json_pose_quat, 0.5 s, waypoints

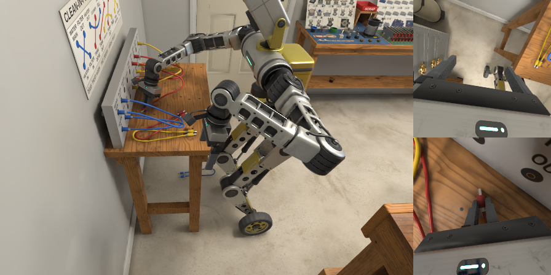R 550 -148 798, 27 23 -93, 67 -74 1, 16. L 337 380 1012, 20 0 -98, 0 -100 0, 110. Base. Camera 442 920 1590, -14 -71 -69, -99 15 4
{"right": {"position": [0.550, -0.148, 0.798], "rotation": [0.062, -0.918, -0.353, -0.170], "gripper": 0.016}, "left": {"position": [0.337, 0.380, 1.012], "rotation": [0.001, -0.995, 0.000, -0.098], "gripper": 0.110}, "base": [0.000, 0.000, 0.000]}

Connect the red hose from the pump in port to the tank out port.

{"right": {"position": [0.548, -0.161, 0.847], "rotation": [0.042, -0.957, -0.191, -0.216], "gripper": 0.000}, "left": {"position": [0.337, 0.379, 1.012]}}
